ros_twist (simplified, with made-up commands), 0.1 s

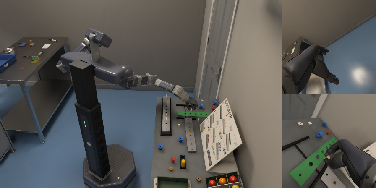R 381 -605 925, 6 -6 -100, 75 -66 8, 5, tips 16 36 124, 24 54 125, 6 57 125, -10 41 58, -21 40 53. L 426 450 1072, 0 0 -100, -82 -57 0, 96, tips 15 12 123, 21 -106 124, 4 -106 125, -13 -107 122, -28 -104 102. Base. Camera -975 -1102 2023, 67 48 -56, 57 -82 -2

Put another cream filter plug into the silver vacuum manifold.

right_twist: {linear: {x: -0.037, y: 0.218, z: 0.034}, angular: {x: 0.00, y: 0.00, z: 0.00}}
right_gripper: {position: 0.000}
right_thumb: {thumb_x: 0.000, thumb_y: 0.000, thumb_z: 0.000}
right_index: {index_x: 0.000, index_y: 0.000, index_z: 0.000}
right_middle: {middle_x: 0.000, middle_y: 0.000, middle_z: 0.000}
right_ring: {ring_x: 0.000, ring_y: 0.000, ring_z: 0.000}
right_little: {little_x: 0.000, little_y: 0.000, little_z: 0.000}
left_twist: {linear: {x: -0.001, y: 0.004, z: -0.001}, angular: {x: 0.00, y: 0.00, z: 0.00}}
left_gripper: {position: 0.096}
left_thumb: {thumb_x: 0.000, thumb_y: 0.000, thumb_z: 0.000}
left_index: {index_x: 0.000, index_y: 0.000, index_z: 0.000}
left_middle: {middle_x: 0.000, middle_y: 0.000, middle_z: 0.000}
left_ring: {ring_x: 0.000, ring_y: 0.000, ring_z: 0.000}
left_little: {little_x: 0.000, little_y: 0.000, little_z: 0.000}
cmd_vel: {linear: {x: 0.000, y: 0.000}, angular: {z: 0.00}}
